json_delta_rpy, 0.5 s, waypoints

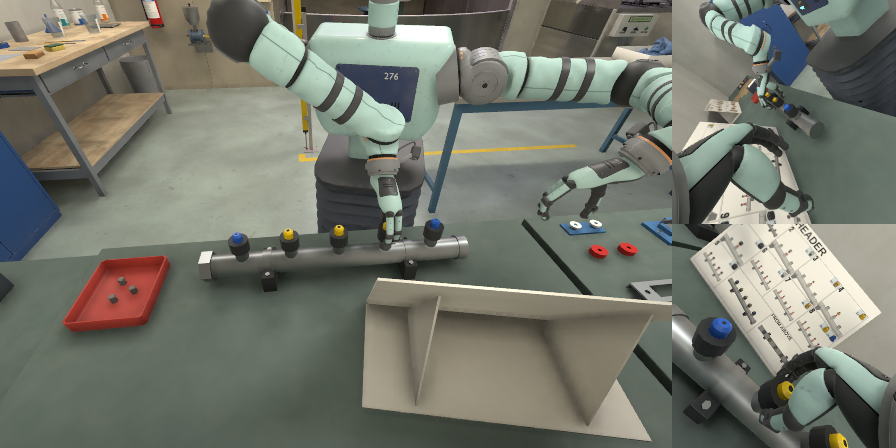R 385 67 111, 0 0 -100, 97 25 0, 42, tips 13 12 104, 20 66 105, 5 67 105. L 368 374 189, 0 0 -100, -17 98 0, 60, tips 12 -3 105, 20 -76 105, 6 -76 105. Base. Camera 860 45 528, -75 -13 -65, -18 98 0

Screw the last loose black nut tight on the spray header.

{"right": {"position": {"x": 0.8, "y": 0.0, "z": -0.4}, "rotation": {"roll": 0.1, "pitch": -0.3, "yaw": -23.3}, "grip": 0.18, "thumb": {"thumb_x": 5.9, "thumb_y": 48.7, "thumb_z": -22.9}, "index": {"index_x": -2.9, "index_y": -27.0, "index_z": -8.0}, "middle": {"middle_x": -1.0, "middle_y": -24.9, "middle_z": -9.2}}, "left": {"position": {"x": -0.2, "y": -0.3, "z": 0.2}, "thumb": {"thumb_x": -0.2, "thumb_y": 0.4, "thumb_z": -0.5}, "index": {"index_x": 0.0, "index_y": 0.3, "index_z": -0.2}, "middle": {"middle_x": 0.0, "middle_y": 0.4, "middle_z": 0.0}}}
